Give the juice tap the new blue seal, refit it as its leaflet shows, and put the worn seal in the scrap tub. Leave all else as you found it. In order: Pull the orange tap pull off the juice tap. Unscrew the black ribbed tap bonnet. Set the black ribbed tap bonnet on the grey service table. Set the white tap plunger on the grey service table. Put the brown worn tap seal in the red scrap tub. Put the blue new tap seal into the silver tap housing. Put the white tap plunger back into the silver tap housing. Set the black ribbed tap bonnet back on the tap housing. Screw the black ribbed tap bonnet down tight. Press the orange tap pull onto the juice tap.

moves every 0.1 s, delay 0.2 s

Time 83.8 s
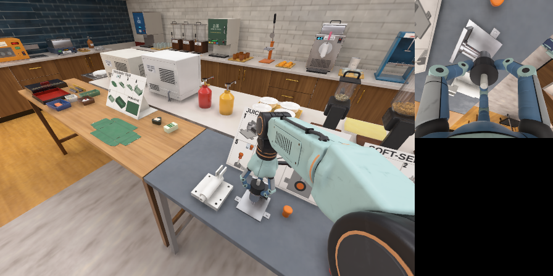C536 R542622344500600500449500414042t500471646i526514646m476514645e543543259

R500504500
R500502500
hold
hold
R500501500500512500500
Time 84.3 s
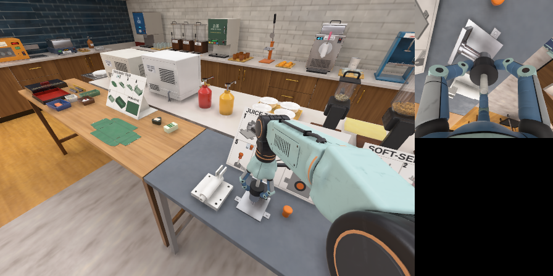C536 R542624344500600500449500414042t500470645i526514645m476514645e543544259

R500502500500526500500
R500502500500540500500
R500501500500552500500
R500501500500558500500
R500502499500559501500
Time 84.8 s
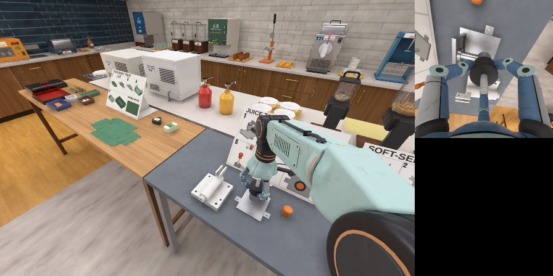C536 R542624344500600500411500454042t500470645i526514645m476514645e543543259

R500502499500559501500
R500502500500559500500
R500502500499558500500
R500502499500558501500
R500502500500558500500
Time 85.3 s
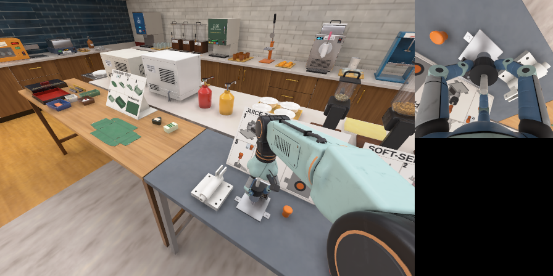C536 R542624344500600500419500558042t500470645i526514645m475514645e543544259

R500502500500558500500
R499502500500558500500m522485489
R499501500500558500500
R499502500500558501500
R500502500500558501500
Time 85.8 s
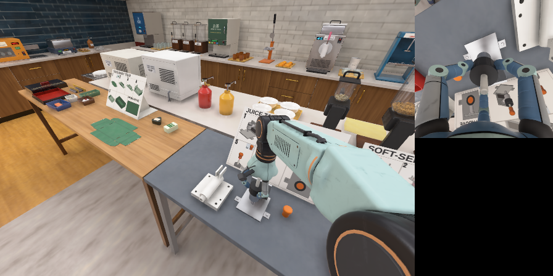C536 R542624344500600500514500599042t500470645i525514645m475514646e543544259

R499501500500558500500
R499501500500558500500
R499501500500558500500
R500501500500558500500
R499501500500558500500
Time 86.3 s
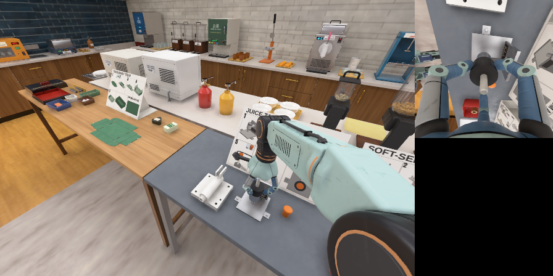C536 R542624344500600500597500523042t500470645i525514645m475514646e543543259

R499501501500558500500
R500501501500557500500
R500501500500555500500
R500502500500542500500
R500502500500528500500
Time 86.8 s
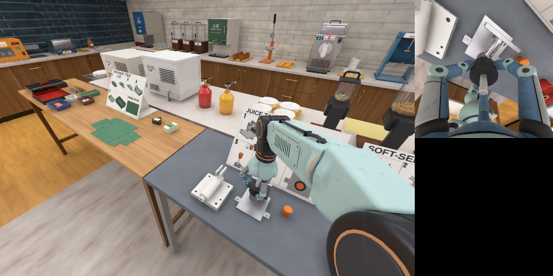C536 R542624344500600500574500433042t500470645i525514645m475514646e543544259

R501501500500514500500
hold
hold
R500502500t500515494i482487491m518490492
R500502500500498500500t500505498i494496498m506496498
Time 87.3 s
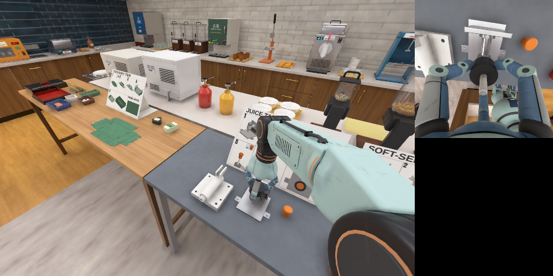C536 R542624344500600500554500416042t500470645i525514645m475513646e543543259

R500502500500496500500t500499500i501500500m499500500
R500502500500492500500t500497500i503502500m497502500
R500502501500482500500t500496500i504502500m497502500
R500501501500471500500m498502500
R500499500500458500500t500499500
R500499500500448500500
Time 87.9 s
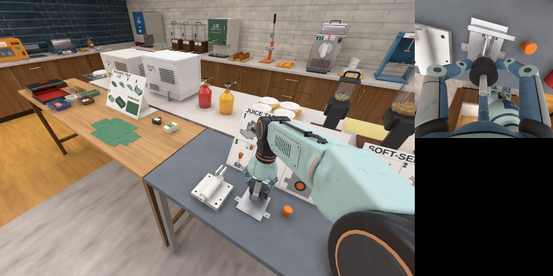C536 R542625344500600500574500433051t500466646i529517645m471515646e543544259

R500499500500444500500t500500501m498502500
R500500500500444500500t500499501i501501501
R500500500500444500500t500498501i502501501m498502501
R500500500500443500500
R500499500500443500500
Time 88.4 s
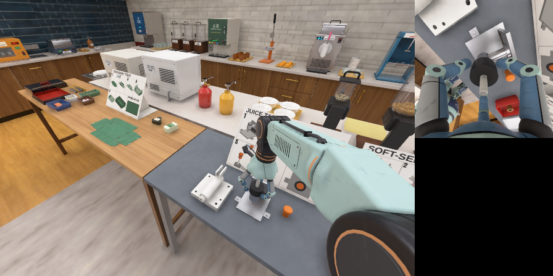C536 R542624344500600500598500518054t500465646i530518646m470517646e543544259

R500499500500443500500t500499500
R500499501500443500500
R500500501500443500500
R500500500500444500500
R500500500500443500500m499500500
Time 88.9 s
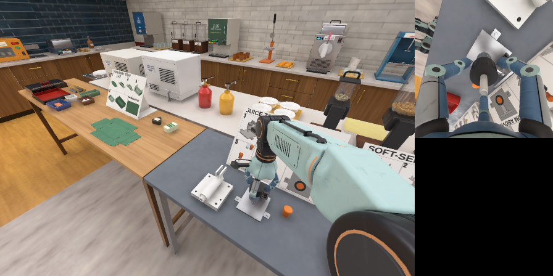C536 R542624344500600500521500598057t500463647i531518646m469518647e543544259

R500500500500443500500
R500500500500444500500
R500500500500444500500
R500500500500443500500
R500500500500443500500
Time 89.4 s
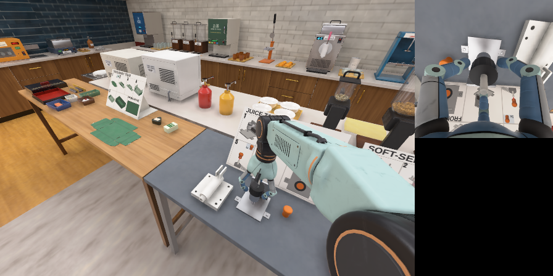C536 R542624344500600500431500573057t500463647i531518646m468518647e543544259

R500499500500443500500
R500499499500444500500
R500500499500444500500
R500500500501443500500
R500500500501446500500
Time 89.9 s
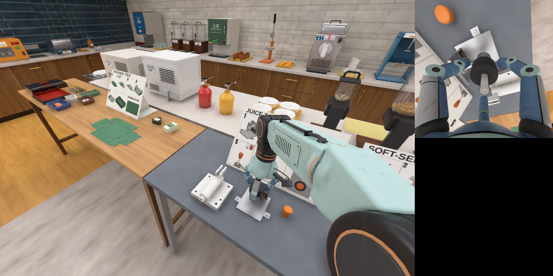C536 R542624344500600500403500474057t500463647i531518646m468518647e543544259

R500499500500459499500
R500500500500473499500
R500500500500486500500
R500500500
hold
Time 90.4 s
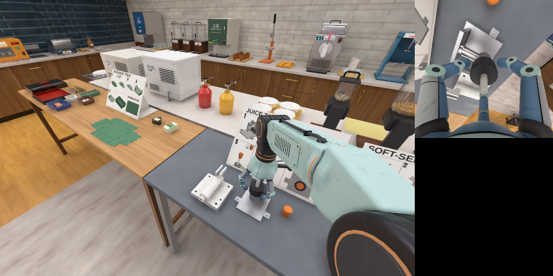C536 R542624344500600500447500415057t500463647i531518646m468518647e543543259

hold
R499500500t500505500i496498500m505498500
R499500500500501500500
Rt500505500i496498500m505498500
R500500500500501500500t500505500i496498500m505497500
R500500500500503500500t500505500i496498500m505497500
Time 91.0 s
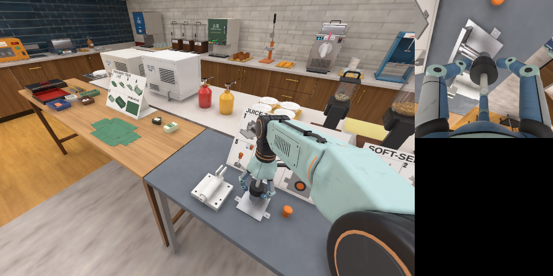C536 R541624344500600500448500415050t500467647i529516646m472516647e543543259

R499500500500507500500t500501500i499499500m501499500
R499500500500518500500t500509497i489493496m511493496
R500501500500529500500t500517493i479488490m520488490
R501501499500542500500t500520492i475487488m522487488
R501500499500552500500t500518492i477488489m520488489
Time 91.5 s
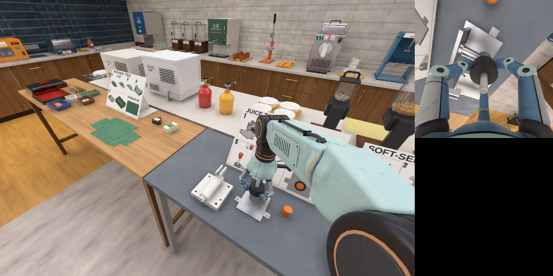C536 R541624344500600500433500426044t500469647i527515647m476514647e543543259

R501500499500556500500t500518493i478488490m520488490
R501500499500557500500i479488490
R500500499500557501500t500518493i478487489m521488489
R500500499500557501500
R500500499499556500500
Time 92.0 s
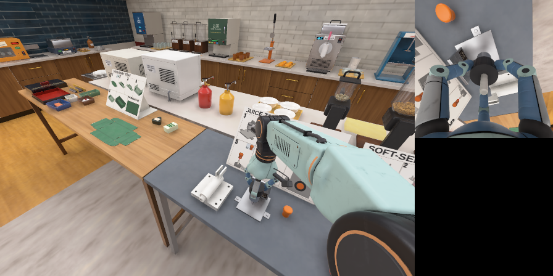C536 R542624344500600501404500527042t500471646i525515646m476514646e543543258

R500500499499557500500
R500500499500557500500t500518493i478486489m522487489
R500499499500558500500
R499500499500557500500
R499500500500556500500
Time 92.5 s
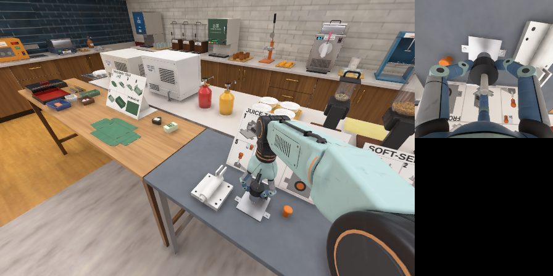C536 R542624344500600500466500594042t500471646i526515646m476514646e543544259

R499499500500556500500
R499499500500557500500
R499499500501558500500
R499499500501558500500
R499499501500556500500
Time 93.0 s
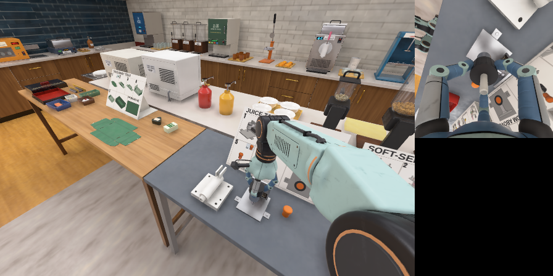C536 R542624344500600500574500567042t500471646i525515646m476514646e543544259

R499500501500556500500
R499500501501557500500
R499500501501557500500i478485489
R500500501500556500500
R500500501500554500500
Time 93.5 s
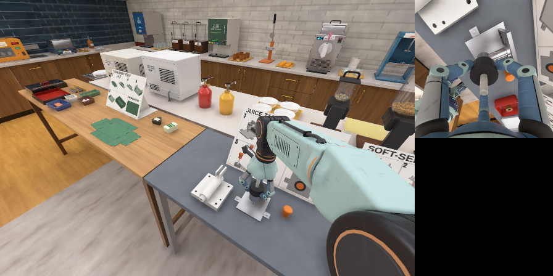C536 R542624344500600500597500477042t500471646i526515646m476514646e543543259

R500500501500542500500
R500500501500527500500
R500500501500514500500
hold
hold
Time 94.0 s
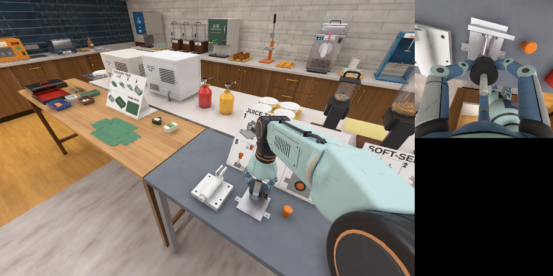C536 R542624344500600500555500416042t500471646i526515646m476514646e543544259

Rt500514495i483488493m517490493
R500500501500499500500t500505498i494496498m506497498
R500500501500496500500t500499500i501500500m499500500
R500500500500492500500t500497500i503501500m497501500
R500500500500482500500t500495500i504502500m496502500
R500500500500471500500t500494500i505502500m494504500
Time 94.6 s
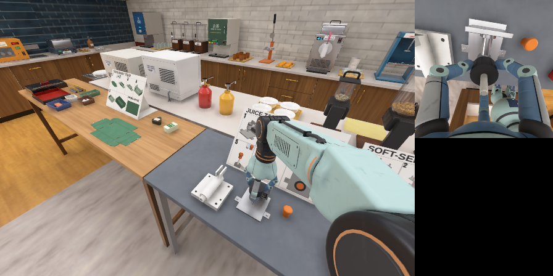C536 R542624344500600500557500418045t500469646i527517646m474515647e543544259

R500500500500459500500i504502500
R500500500500448500500i502501500m497502500
R501500500500444500500
R501500499500443500500
R500500499500444500500
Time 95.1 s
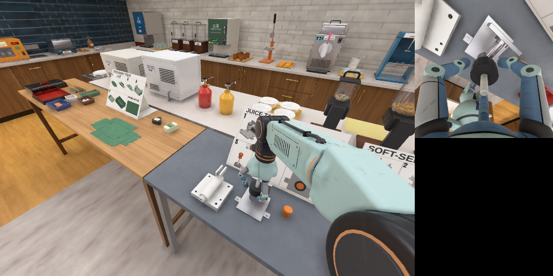C536 R542624344500600500597500477058t500463646i532519646m468518647e543544259

R500500500500444500500
R500500501500443501500
R500500500500443501500
R500500500500443500500
R500500500500443500500
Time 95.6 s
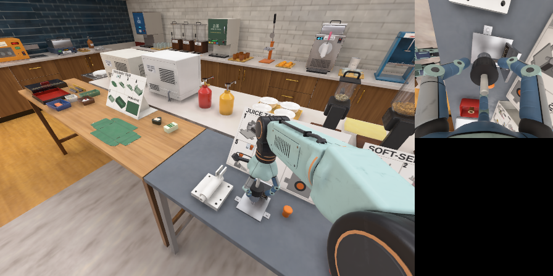C536 R542624344500600500568500573058t500463646i532519646m468518647e543543259

R499500501500443500500
R500500501500443500500
R500500500500443500500
R500500500500443500500
R500500500500443500500
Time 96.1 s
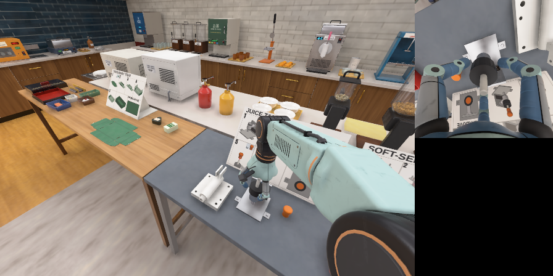C536 R542624344500600500468500595058t500463646i532519646m468518647e543544259

R500500500500443500500
R500500500500443500500
R500500500500444500500
R500500500501443500500
R500500500501443500500
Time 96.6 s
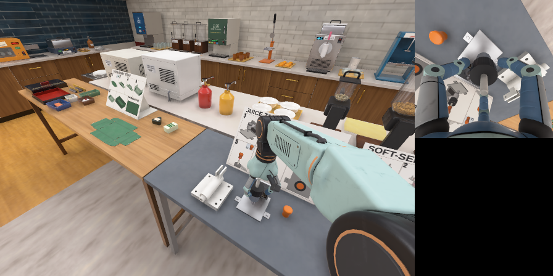C536 R542624344500600500402500518058t500463646i532519646m468518647e543544259

R500500500500443500500
R500500500500445499500
R500500500500458500500
R500499500500473500500
R500499500500487500500
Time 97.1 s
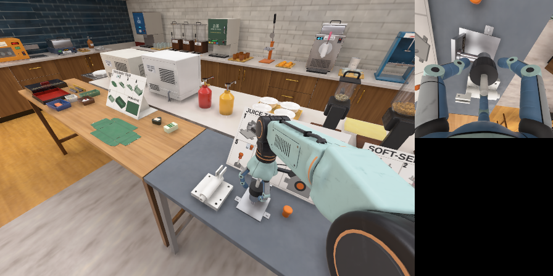C536 R542624344500600500439500421058t500463646i532519646m468518647e543544259

hold
R500500500
hold
Rt500505500i495497500m505497500
Rt500501500i498498500m503499500
R500501500t500509498i489493497m512493497
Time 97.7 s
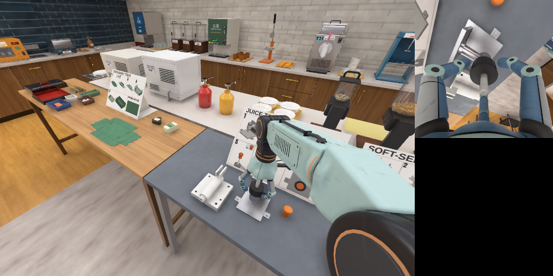C536 R542624344500600500448500414054t500465646i530518646m470517647e543544259

Rt500504500i496498500m504498500
R500501499500501500500i497498501m503498501
R500500499500504500500t500501500i496498499m504498499
R500500500500508500500t500511496i485491493m516491493
R500500500500517500500t500520492i475486487m525485486
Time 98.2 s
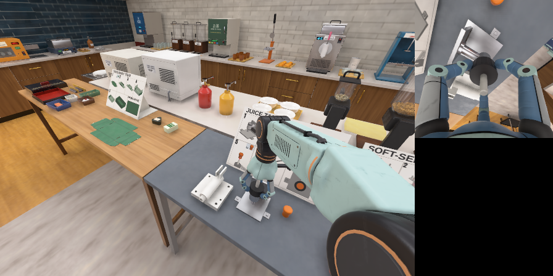C536 R542624344500600500445500417045t500468646i526515646m474515647e543543259

R501500500500529500500t500521491i473486486m527484485
R501499500500542500500m526485486
R501499500500551500500t500520492
R500500500500555500500
R500500500500558500500m526484486
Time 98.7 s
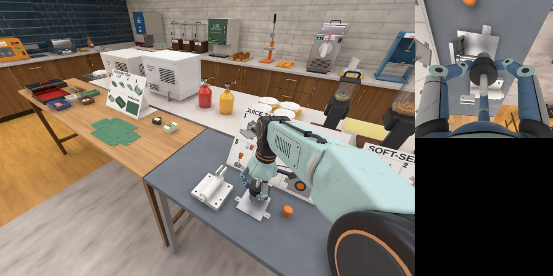C536 R542625344500600500404500473042t500470645i525515645m476515646e543543259

R500500500500557500500
R501500500500558500500
R501500500500557500500
R500500500500556500500
R500500500500557500500
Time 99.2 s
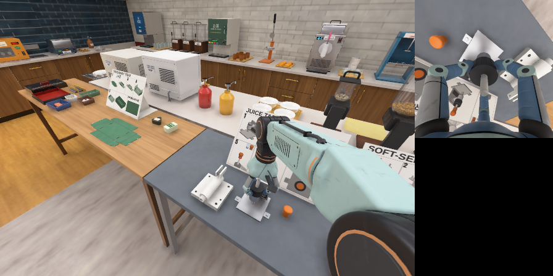C536 R542625344500600500430500572042t500470645i525515645m476515646e543544259

R500499500500556500500
R500499500500557500500
R500499500500558500500
R500500500500558500500
R500500500500557500500
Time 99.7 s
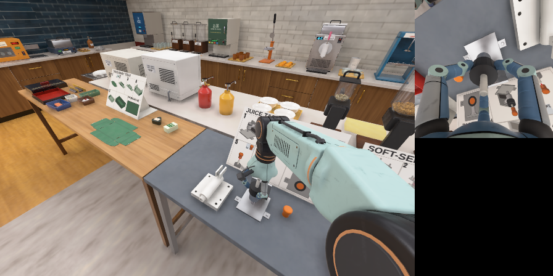C536 R542625344500600500530500596042t500470645i525515645m476514646e543544259

R500500500500556500500
R500500500500556500500
R500500500501557500500
R499500500501558500500
R499500500500557500500i475485486
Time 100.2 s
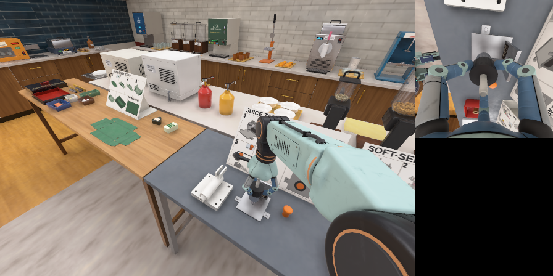C536 R542625344500600500598500520042t500470645i525515645m475514646e543544259

R499500500500556500500
R499500501500556500500
R499500501500554500500
R499500501500542500500
R499499501500527500500
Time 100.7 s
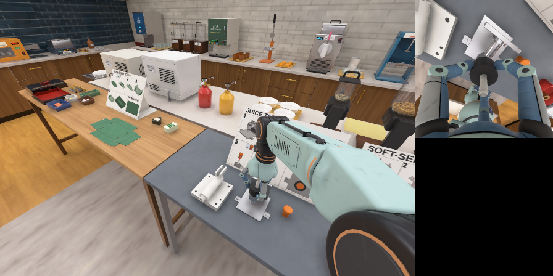C536 R542625344500600500568500427042t500471645i525515645m476515646e543544259

R499499501500513500500
hold
hold
R500500500500500500500
hold
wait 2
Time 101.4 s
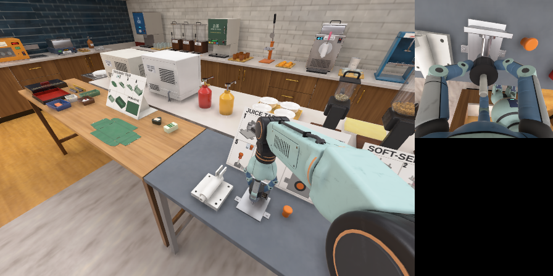C536 R542625344500600500554500416042t500471645i525515645m476515646e543544259

Rt500516494i478486489m522486489
R500500500500499500500t500507498i490494497m510494497
R500499500500497500500t500499500i501500500m499500500
R500499500500492500500t500497500i502501500m498502500
R500500500500482500500t500496500i504502500m497502500
R500500500500471500500
R500500500500458500500t500499500
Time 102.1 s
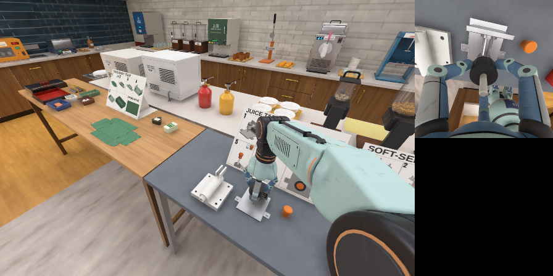C536 R542625344500600500566500424048t500467646i528516646m473516646e543544259

R500500500500448500500t500499500i502501500m497502500
R500500500500444500500i502501500m497502500
R500500500500444500500t500498500m497502500
R500500500500444501500t500498501
R500500500500443501500
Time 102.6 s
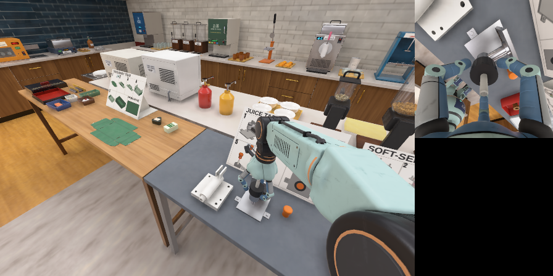C536 R542625344500600500600500508055t500465646i531518646m469518646e543543259

R500500500500443500500
R500500500500443500500
R500500500500443500500
R500500500500444500500
R500500500500443500500
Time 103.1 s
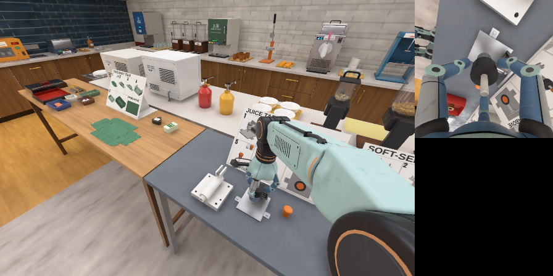C536 R542625344500600500531500595057t500463647i531518646m469519646e543543259

R500500500500443500500
R500500500500443500500
R500500500500443500500
R500500500500443500500
R500500500500442500500
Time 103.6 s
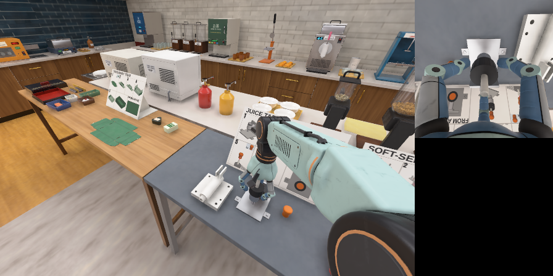C536 R542625344500600500432500573057t500463647i531518646m469519646e543543259

R500500500500442500500
R500500500500444500500
R500500500500444500500
R499500500501443500500
R499500500501443500500
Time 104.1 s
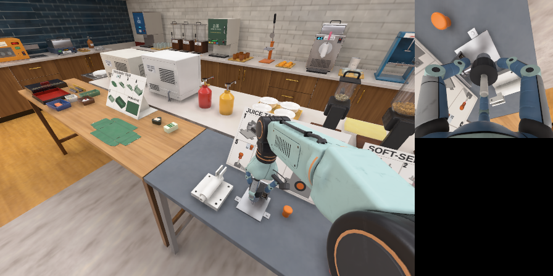C536 R542625344500600500401500486057t500463647i531518646m469519646e543544259

R500500500500446499500
R500500500500459499500
R500500500500473500500
R500499500500487500500
R500500500500496500500
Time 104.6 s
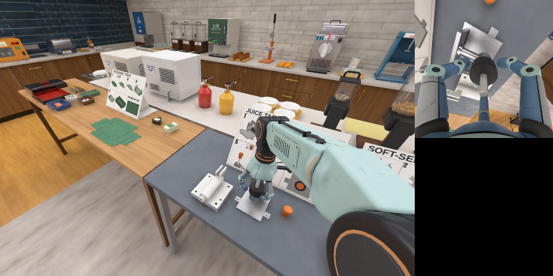C536 R542625344500600500447500415057t500463647i531518646m469519646e543543259

hold
R500500500
Rt500505500i496498500m504497500
Ri492495500m508495500
R500500501t500505500i496498500m503498500
Rt500505500i497498500m504498500
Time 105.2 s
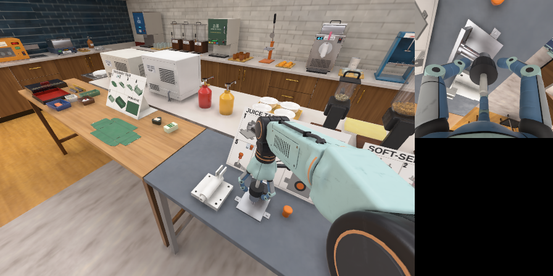C536 R542625344500600500448500414053t500466647i530517646m470517646e543543259

R500500501500501500500t500505500i501500500m499500500
R500500501500503500500t500504498i493496498m506496498
R500500500500507500500t500512495i482489493m517490493
R500501499500518500500t500520491i472484486m526485487
R500500499500529500500t500521491i471484485m526485486
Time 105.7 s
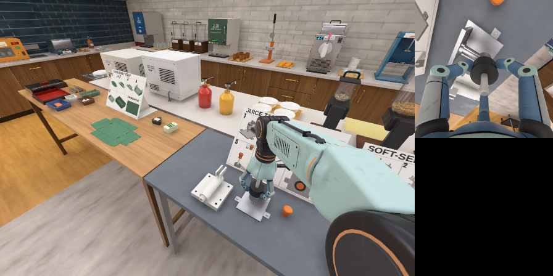C536 R542625344500600500444500417044t500470646i527515646m475515646e543544259

R500500500500539500500i472485485
R500500500500547500500i473485486m525486487
R500500499500550500500
R500500499500552500500t500520492i474485486m525487487
R500500499500551500500
